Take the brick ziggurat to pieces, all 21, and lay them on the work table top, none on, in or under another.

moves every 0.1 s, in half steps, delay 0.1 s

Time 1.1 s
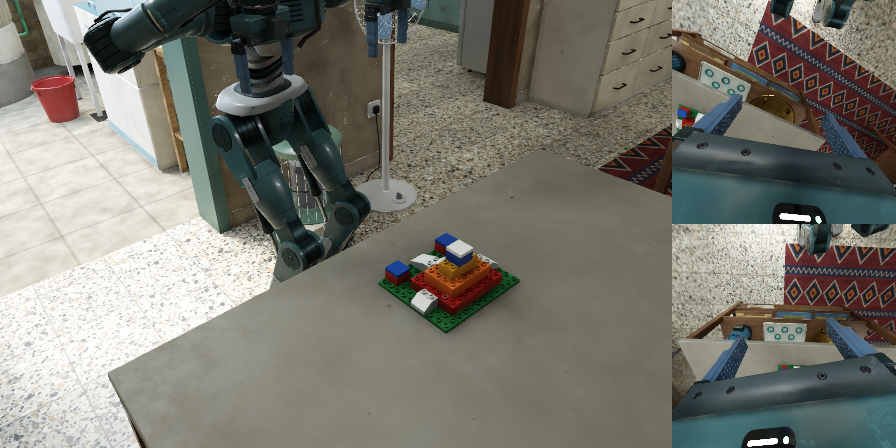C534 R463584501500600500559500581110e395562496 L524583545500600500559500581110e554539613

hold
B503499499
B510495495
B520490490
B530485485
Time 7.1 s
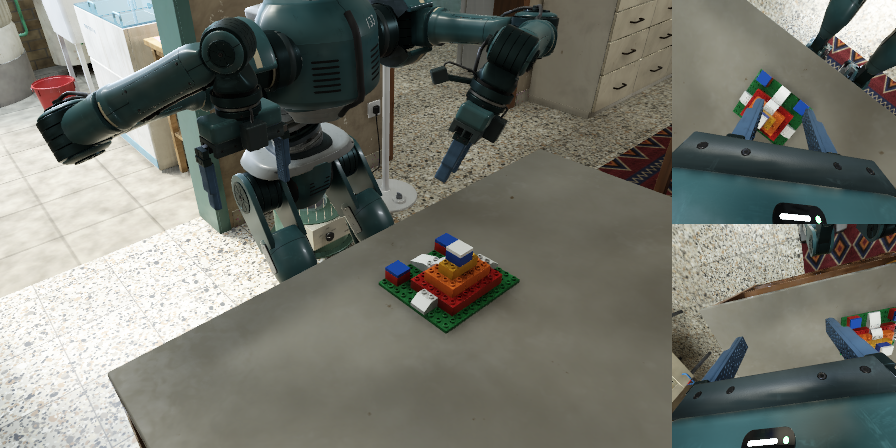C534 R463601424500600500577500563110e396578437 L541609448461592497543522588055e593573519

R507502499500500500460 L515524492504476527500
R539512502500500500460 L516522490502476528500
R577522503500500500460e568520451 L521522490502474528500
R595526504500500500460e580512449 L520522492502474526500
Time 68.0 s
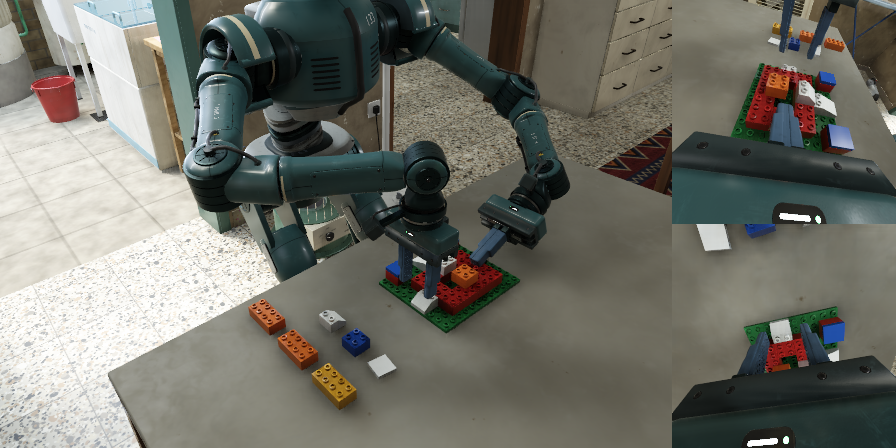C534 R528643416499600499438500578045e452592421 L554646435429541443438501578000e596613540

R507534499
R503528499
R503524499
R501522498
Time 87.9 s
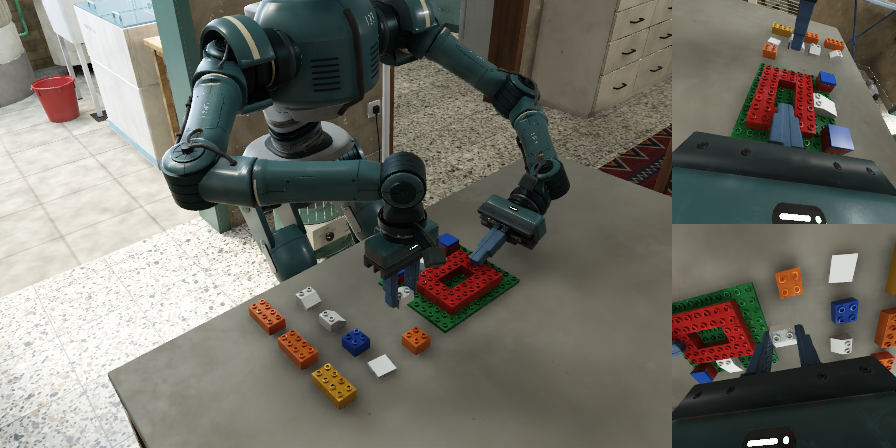C534 R518644408501600502421502438031e444590421 L554646435429541443438501578000e596613540

R491552487
R503540499
R503526499
R502514501
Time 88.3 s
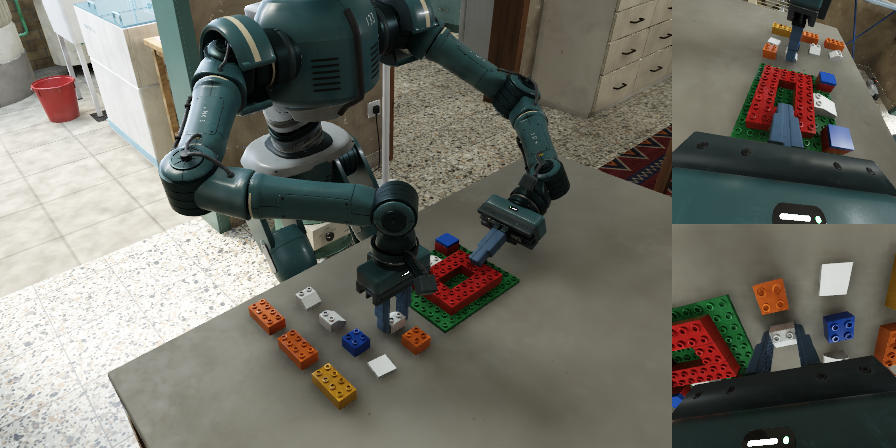C534 R515653405500600500421500438031e443593421 L554646435429541443438501578000e596613540

hold
R500504500500500500500
hold
R500506500500500500515
R500506500500500500514
hold
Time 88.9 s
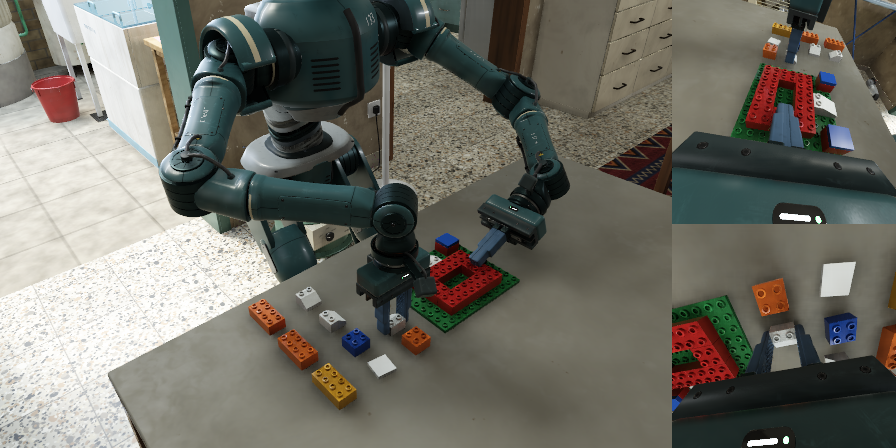C534 R515654405500600500421500438035e442594421 L554646435429541443438501578000e596613540

hold
hold
R501500498
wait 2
R501470498
R504442502500500500503
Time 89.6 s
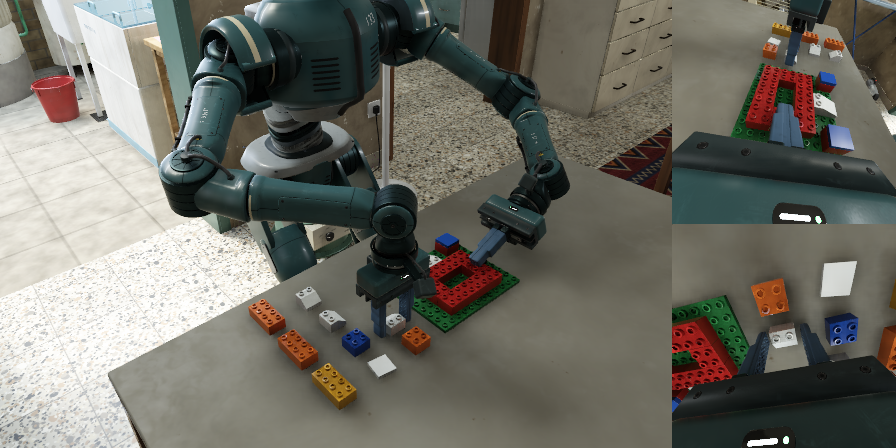C534 R515654405501600500421500438045e442594421 L554646435429541443438501578000e596613540

R512438520
R524454541
R538474567500500500496
R548490583
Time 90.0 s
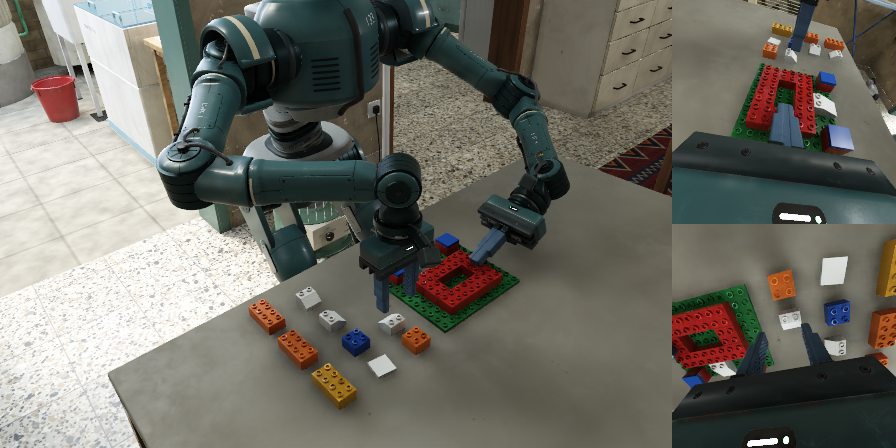C534 R518643410501600499421500438048e443590421 L554646435429541443438501578000e596613540

R550498591
R549500593502500501500
R550502591
R548508583
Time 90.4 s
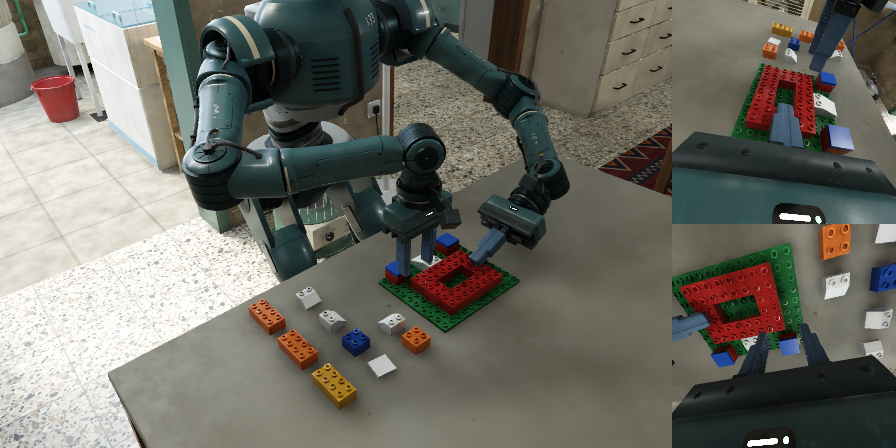C534 R528641429501600499421500438044e453591421 L554646435429541443438501578000e596613540

R533522558
R517534529
R504536506
R500532500
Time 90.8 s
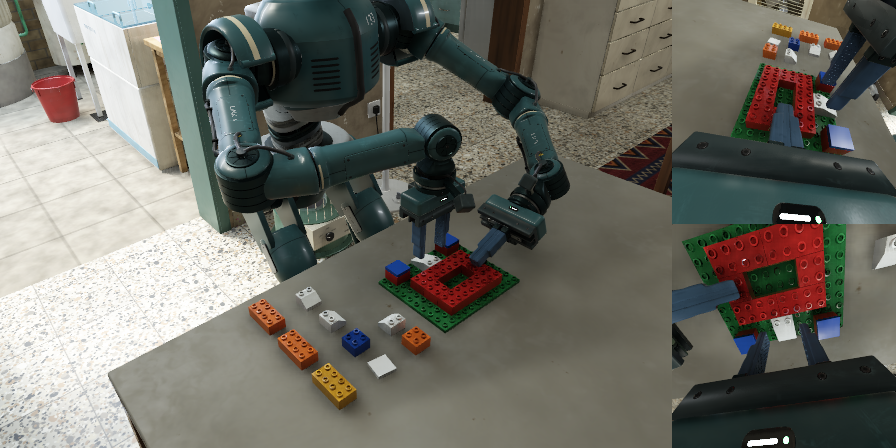C534 R535645441500600500421500438044e462594423 L554646435429541443438501578000e596613540

R499528497
R499526497
R499518497
hold
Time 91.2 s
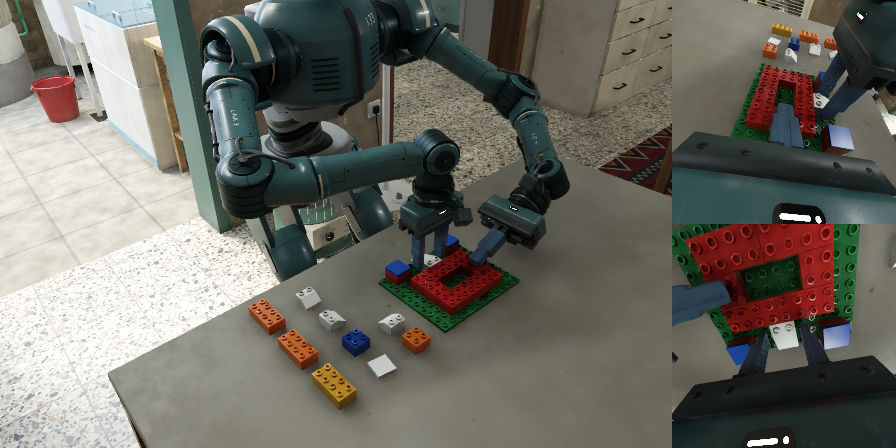C534 R535651442501600500421500438044e462597424 L554646435429541443438501578000e596613540

hold
hold
R501500498500500500493
R501502498500500500460
R501502498500500500460
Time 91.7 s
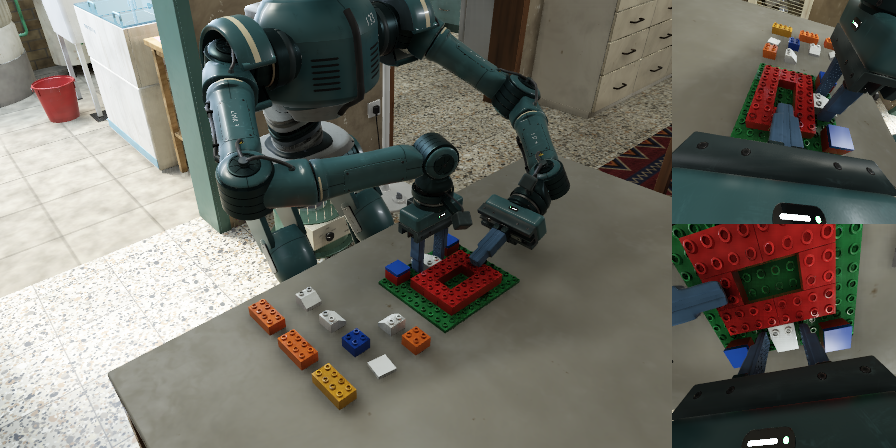C534 R535652441501600500421500438042e462597424 L554646435429541443438501578000e596613540

R501502498500500500467
hold
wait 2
R501500498502500496500
R501500498504500493500
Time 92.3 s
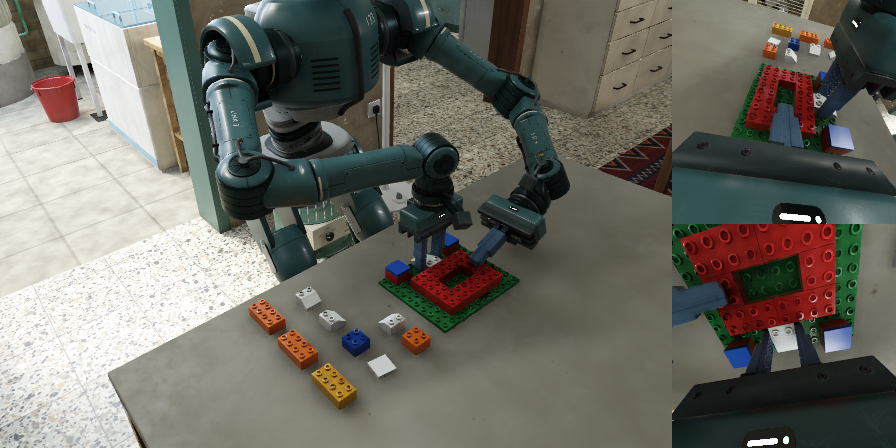C534 R535652441501600500421500438031e462597424 L554646435429541443438501578000e596613540

R501498498504500488500
R501498498503500486500
R501496498499500484500
R501496498499500484500
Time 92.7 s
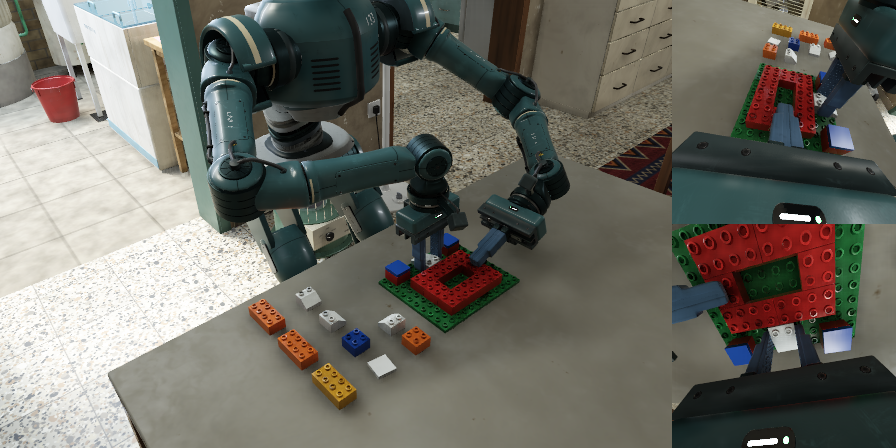C534 R535651441507600502422507438031e458598423 L554646435429541443438501578000e596613540

R499494497499500484500
R499494497498500486500
R499492497498500490500
R500490496498500495500
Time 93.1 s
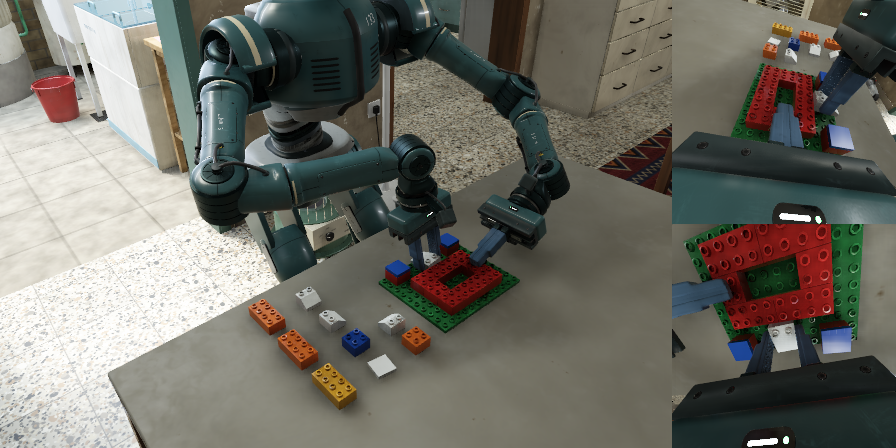C534 R534650441519598502423516438031e451599423 L554646435429541443438501578000e596613540

R502490496499500497500
R503490499
hold
R501498498
